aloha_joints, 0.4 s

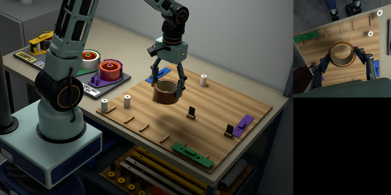R joints 13 13 -4 117 1 51 -17, 418 -116 154, 0 0 -100, 0 100 0, 93. Torso joints 352. Base. Camera -630 -768 954, 67 47 -57, 61 -79 7
[0.227, 0.226, -0.066, 2.035, 0.013, 0.882, -0.302, 0.67, 0.352, 0.000, 0.000, 0.000]

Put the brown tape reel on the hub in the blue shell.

[0.017, 0.224, 0.031, 2.030, -0.004, 0.891, 0.012, 0.60, 0.352, 0.000, 0.000, 0.000]
